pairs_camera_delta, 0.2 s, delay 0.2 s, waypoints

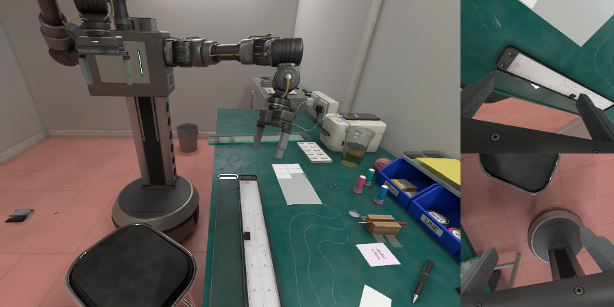R -369 -223 666, -3 88 48, -100 -1 -4, 110. L 110 -10 658, -24 96 13, 43 22 -88, 110. Camera 1182, 3 -88 -48

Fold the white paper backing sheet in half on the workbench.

R: position x=-1 y=+0 z=+0 | L: position x=+35 y=+25 z=+21 rotation rx=+8.2 ry=+12.3 rz=-6.5
